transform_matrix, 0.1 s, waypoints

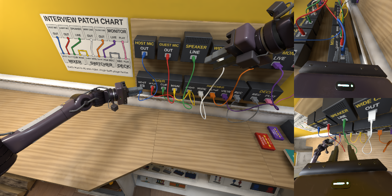R 488 -225 463, 57 42 -71, -2 -86 -52, 30. L 631 10 236, 30 -95 -8, 2 9 -100, 12. Base. Head -2 44. Camera 138 -4 660, 72 -3 -70, -4 -100 0
right matrix: 0.823 -0.017 0.568 0.488 -0.305 -0.857 0.416 -0.225 0.480 -0.515 -0.710 0.463; gripper: 0.030
left matrix: -0.952 0.020 0.305 0.631 -0.302 0.086 -0.949 0.010 -0.045 -0.996 -0.076 0.236; gripper: 0.012
base: 0.000 0.000 0.000
head: -0.042 0.768

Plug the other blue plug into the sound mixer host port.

right matrix: 0.823 -0.018 0.568 0.487 -0.309 -0.852 0.421 -0.225 0.477 -0.522 -0.707 0.464
left matrix: -0.955 0.022 0.296 0.632 -0.293 0.094 -0.951 0.010 -0.049 -0.995 -0.083 0.236; gripper: 0.000
head: -0.042 0.776
